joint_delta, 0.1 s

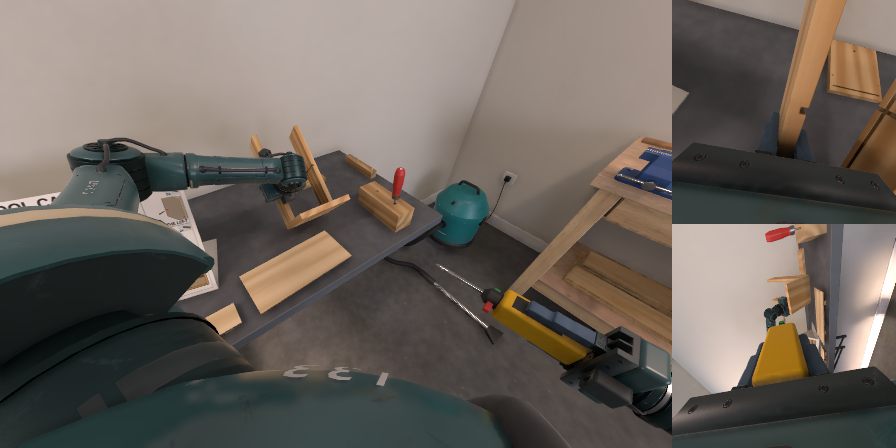R joints 43 64 -72 109 -5 37 -28, 408 -104 185, 18 98 -1, 1 -2 -100, 42. L joints 72 70 -89 97 40 -83 -75, 482 528 114, 24 63 -74, 93 -36 -1, 15. Torso joints 434. Base. Head 34 43. Camera 98 47 548, 60 41 -68, 57 -82 0

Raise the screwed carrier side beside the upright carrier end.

R526555499502514567523490 L504531463542424493545486 T502
